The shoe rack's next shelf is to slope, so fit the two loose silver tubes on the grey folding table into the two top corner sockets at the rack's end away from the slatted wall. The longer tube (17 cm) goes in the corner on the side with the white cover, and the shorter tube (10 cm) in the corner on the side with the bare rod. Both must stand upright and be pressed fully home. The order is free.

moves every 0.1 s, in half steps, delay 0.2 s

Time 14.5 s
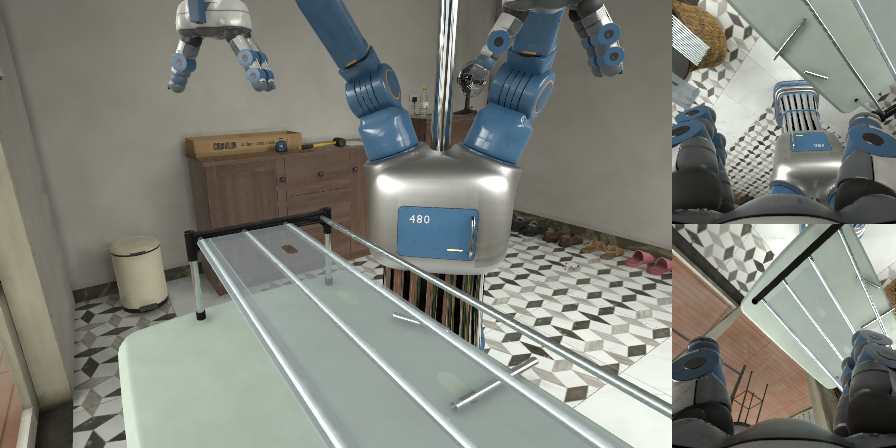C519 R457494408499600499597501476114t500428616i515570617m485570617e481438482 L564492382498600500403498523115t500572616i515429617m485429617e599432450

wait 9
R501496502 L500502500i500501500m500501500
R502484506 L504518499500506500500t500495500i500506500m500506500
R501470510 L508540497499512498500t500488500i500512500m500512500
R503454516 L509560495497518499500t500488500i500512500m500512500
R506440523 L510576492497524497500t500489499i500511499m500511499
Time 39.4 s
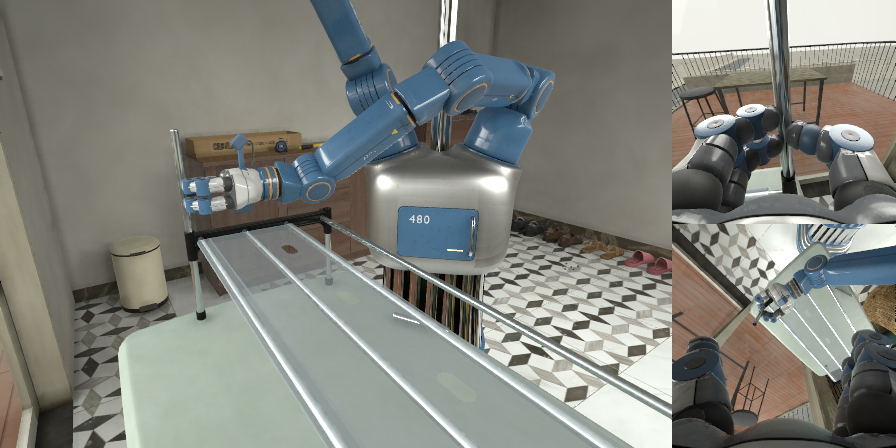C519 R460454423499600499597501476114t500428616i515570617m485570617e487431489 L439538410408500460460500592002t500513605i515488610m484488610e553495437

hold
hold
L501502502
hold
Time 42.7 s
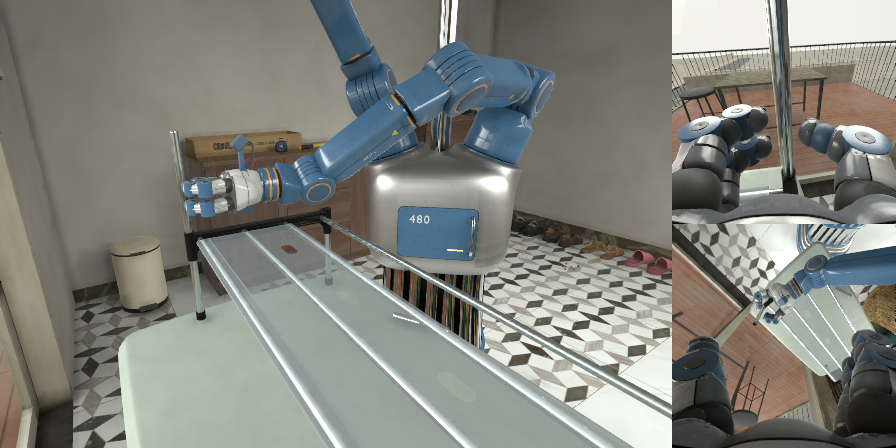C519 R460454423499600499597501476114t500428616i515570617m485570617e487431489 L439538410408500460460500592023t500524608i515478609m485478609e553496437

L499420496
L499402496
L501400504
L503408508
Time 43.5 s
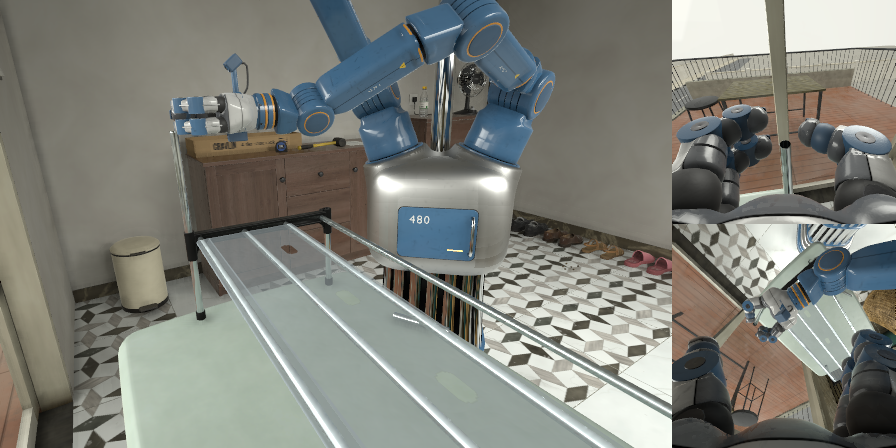C519 R460454423499600499597501476114t500428616i515570617m485570617e487432488 L439506410408500460460500592023t500524608i515478609m485478609e558473438

L487508517
L499510503
L502514499
L500518500
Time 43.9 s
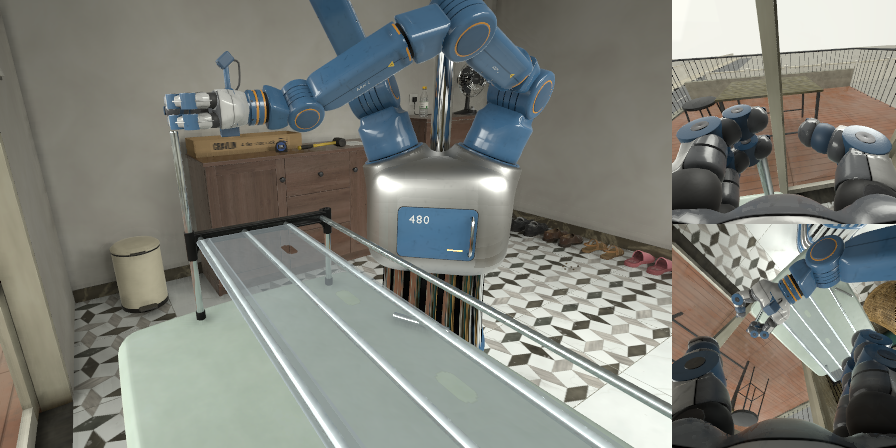C519 R460454423499600499597501476114t500428616i515570617m485570617e487432488 L435506415408500460460500592024t500524608i515478609m485478609e554472442

L499520503
L499522503
L498526501m497500500
L498528501m494500500
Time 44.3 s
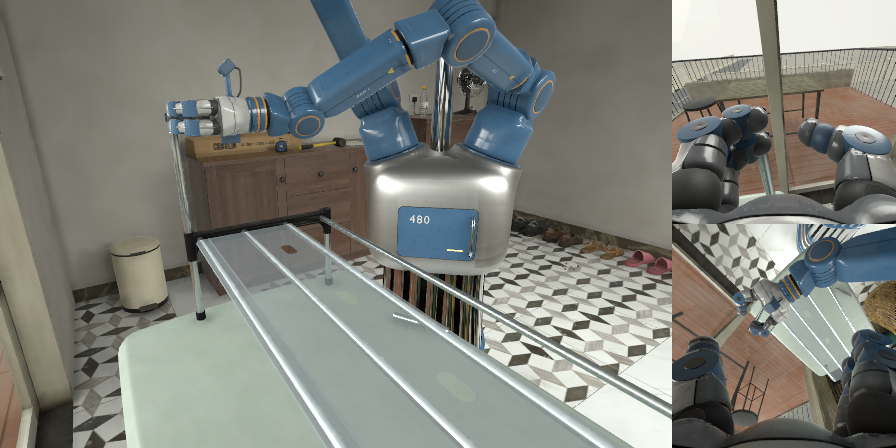C519 R461454423499600499597501476114t500428616i515570617m485570617e487432488 L435509415408500460460500592024t500524608i515478609m489477609e554474441

L498530501m492500500
L498532501m490500501
L500534500m488500501
L500532500m487500501
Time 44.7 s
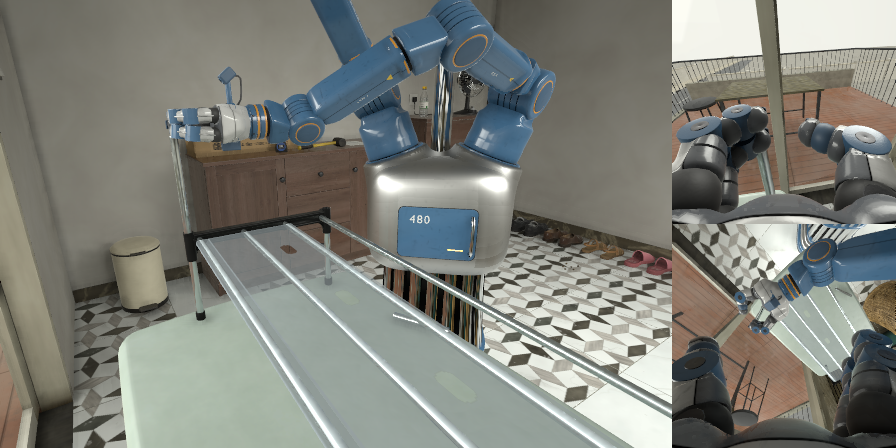C519 R461454423499600499597501476114t500428616i515570617m485570617e487432488 L435512415408499460460501592024t500524608i515478609m493477609e553477441

L500526500504502499500m486500500
Lm485500500
Lm484500499
Lm483500499
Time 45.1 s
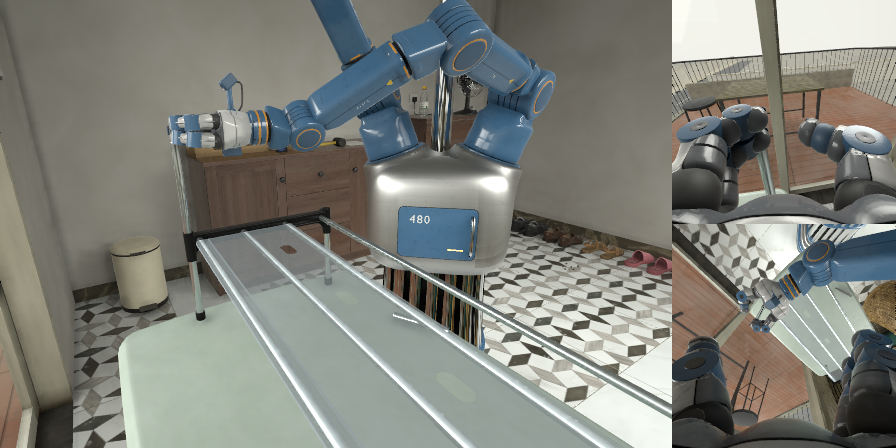C519 R461454423499600499597501476114t500428616i515570617m485570617e487432488 L435514415408499461461501592024t500524608i515478609m493477609e553478441

hold
Lm484500499
Lm484500499
hold
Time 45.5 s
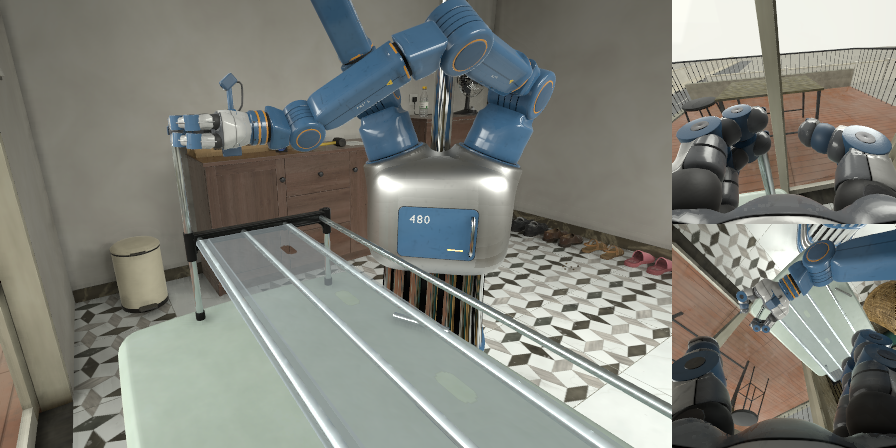C519 R461454423499600499597501476114t500428616i515570617m485570617e487432488 L435514415408499461461501592024t500524608i515478609m489477609e553478440

hold
Lm485500499
hold
Lm485500498
Lm485500498
Lm485500498
Lm485500498
hold
